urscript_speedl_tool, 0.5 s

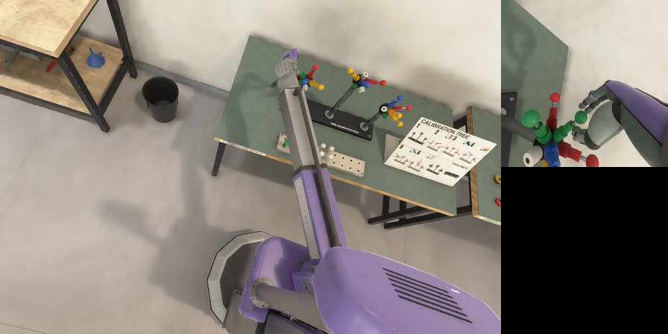R 409 965 855, 75 61 25, -34 4 94, 35, tips 15 22 122, 23 72 123, 7 72 123, -8 30 74, -18 31 66. Base. Camera 1960, 19 92 34, 98 -20 0

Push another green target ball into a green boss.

speedl(in_tool([-0.001, 0.007, -0.048, 0.00, 0.00, 0.00]), a=5)
rq_move(164)
set_thumb([0.000, 0.000, 0.000])
set_index([0.000, 0.000, 0.000])
set_middle([0.000, 0.000, 0.000])
set_ring([0.000, 0.002, 0.006])
set_little([0.000, 0.002, 0.010])
set_base([0.000, 0.000, 0.000])
